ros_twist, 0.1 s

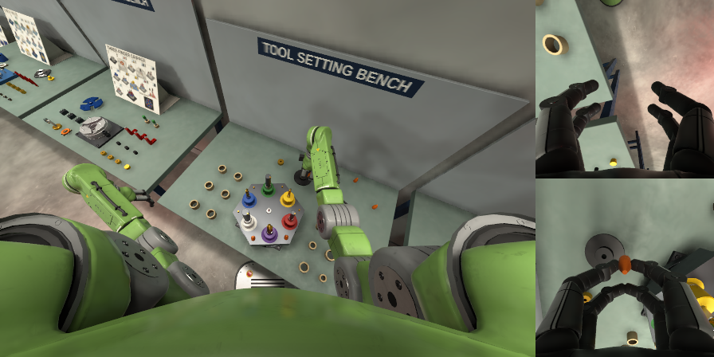R 556 -186 124, -1 0 -100, -98 19 1, 11, tips 19 -13 145, 18 14 145, -18 5 142, -18 -5 142. L 366 536 158, 0 0 -100, -71 71 0, 71, tips 18 43 146, 18 -43 147, -18 -43 147, -18 43 147. Base. Head 0 60. Camera 110 2 867, 49 0 -87, 0 -100 0

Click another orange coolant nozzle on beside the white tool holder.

right_twist: {linear: {x: -0.010, y: 0.000, z: 0.006}, angular: {x: 0.00, y: 0.00, z: 0.00}}
right_gripper: {position: 0.000}
right_thumb: {thumb_x: 0.000, thumb_y: 0.000, thumb_z: 0.000}
right_index: {index_x: 0.000, index_y: 0.000, index_z: 0.000}
right_middle: {middle_x: 0.000, middle_y: 0.000, middle_z: 0.000}
right_ring: {ring_x: 0.000, ring_y: 0.000, ring_z: 0.000}
left_twist: {linear: {x: -0.011, y: 0.001, z: 0.004}, angular: {x: 0.00, y: 0.00, z: 0.00}}
left_gripper: {position: 0.071}
left_thumb: {thumb_x: 0.000, thumb_y: 0.000, thumb_z: 0.000}
left_index: {index_x: 0.000, index_y: 0.000, index_z: 0.000}
left_middle: {middle_x: 0.000, middle_y: 0.000, middle_z: 0.000}
left_ring: {ring_x: 0.000, ring_y: 0.000, ring_z: 0.000}
cmd_vel: {linear: {x: 0.020, y: -0.001}, angular: {z: 0.06}}
head: {pan: 0.00, tilt: 0.00}
